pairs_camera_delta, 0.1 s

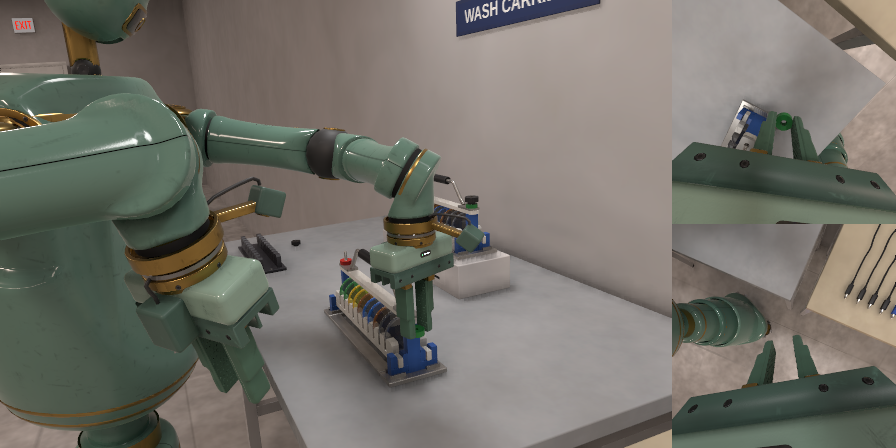R -83 134 444, 24 85 47, 83 8 -55, 26. L 110 138 704, 9 97 23, -79 21 -58, 22. Base. Camera 434, -8 -97 -24

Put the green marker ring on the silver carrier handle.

R: position x=+0 y=+0 z=+0 rotation rx=-0.1 ry=+0.0 rz=+0.0 | L: position x=-1 y=-47 z=+25 rotation rx=+1.0 ry=+9.3 rz=+2.8 grip=-4
